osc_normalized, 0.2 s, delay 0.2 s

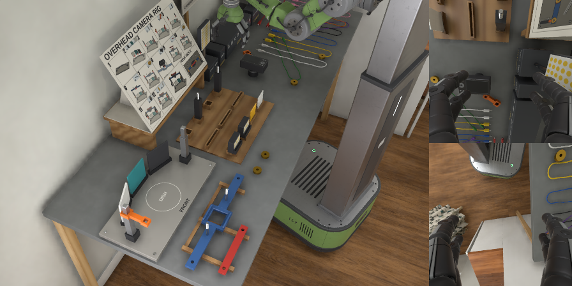R 84 -368 191, 0 0 -100, 98 17 0, 126, tips 18 -74 147, 18 74 147, -18 74 147, -18 -74 147. L 451 203 183, -1 1 -100, 94 33 0, 101, tips 18 59 147, 18 -59 147, -18 -59 147, -18 59 147. Base. Camera -473 1285 1133, 46 -50 -73, -73 -68 0

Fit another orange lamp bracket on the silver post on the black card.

[0.000, 0.000, 0.000, 0.000, 0.000, 0.000, -1.00, 0.000, 0.000, 0.000, 0.000, 0.000, 0.000, 0.000, 0.000, 0.000, 0.000, 0.000, 0.000, 0.033, -0.327, -0.144, 0.007, -0.004, -0.301, -0.62, 0.000, 0.000, 0.000, 0.000, 0.000, 0.000, 0.000, 0.000, 0.000, 0.000, 0.000, 0.000, 0.000, 0.000, 0.000]
